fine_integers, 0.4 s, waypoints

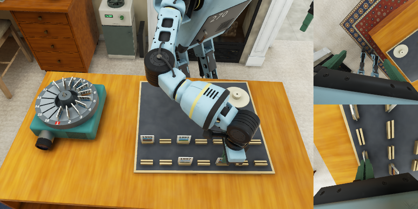R 582 -416 59, -1 0 -100, -83 55 0, 2. L 407 145 284, 0 0 -100, 0 -100 0, 110. Base. Camera 736 -804 818, -50 34 -80, 56 83 0
58225,-41573,5874,14817,-27644,-20,220,40721,14506,28404,31409,22,2,11000,0,0,0

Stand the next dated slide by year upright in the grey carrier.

58227,-41465,7074,14850,-27723,-36,0,40728,14509,28397,31409,22,-1,11000,-11,-11,0
